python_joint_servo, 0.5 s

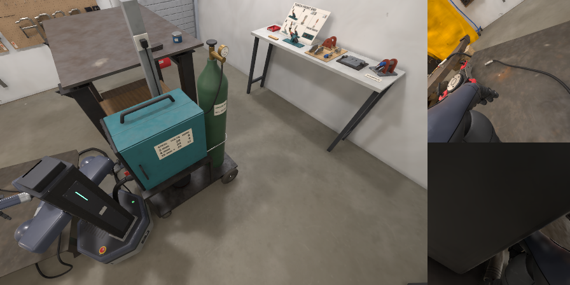R joints 61 35 63 30 13 -45 -93, 256 -659 28, 4 -3 -100, 81 -58 5, 29, tips 15 17 124, 16 78 125, 6 45 63, -10 42 56, -22 42 51. L joints -44 92 51 113 -68 -115 -64, 439 203 595, 0 0 -100, -99 17 0, 96, tips 15 12 123, 21 -106 124, 4 -106 125, -13 -107 122, -28 -104 102. Torso joints 19. Base. Camera -900 108 1697, 21 -59 -78, -95 -32 -1
right.servo_j([1.059, 0.614, 1.101, 0.531, 0.225, -0.777, -1.631])
right.gripper.move(0.029)
right.move_thumb(0.015, 0.017, 0.124)
right.move_index(0.016, 0.078, 0.125)
right.move_middle(0.006, 0.045, 0.063)
right.move_ring(-0.010, 0.042, 0.056)
right.move_little(-0.022, 0.042, 0.051)
left.servo_j([-0.768, 1.609, 0.886, 1.968, -1.195, -2.000, -1.120])
left.gripper.move(0.096)
left.move_thumb(0.015, 0.012, 0.123)
left.move_index(0.021, -0.106, 0.124)
left.move_middle(0.004, -0.106, 0.125)
left.move_ring(-0.013, -0.107, 0.122)
left.move_little(-0.028, -0.104, 0.102)
torso.move(0.019)
base.move(0.000, 0.000, 0.000)

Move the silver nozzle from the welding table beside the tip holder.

right.servo_j([0.976, 0.553, 1.085, 0.716, 0.139, -0.887, -1.470])
right.gripper.move(0.014)
right.move_thumb(0.016, 0.027, 0.123)
right.move_index(0.016, 0.068, 0.124)
right.move_little(-0.021, 0.041, 0.051)
